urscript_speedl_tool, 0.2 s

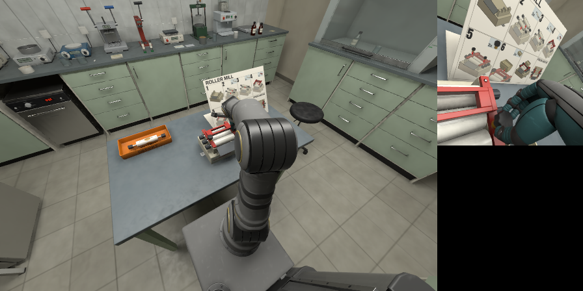R 76 503 548, -1 100 -1, 39 2 92, 20, tips 11 24 104, 18 57 105, 3 57 105. Base. Head -29 50. Camera 642, 0 76 65, 100 0 0

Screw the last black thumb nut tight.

speedl(in_tool([0.000, 0.003, 0.000, -0.03, 0.02, 1.86]), a=5)
rq_move(238)
set_thumb([0.000, 0.000, 0.000])
set_index([0.000, 0.000, 0.000])
set_middle([0.000, 0.000, 0.000])
set_base([0.000, 0.000, 0.00])
set_head([0.00, 0.00])
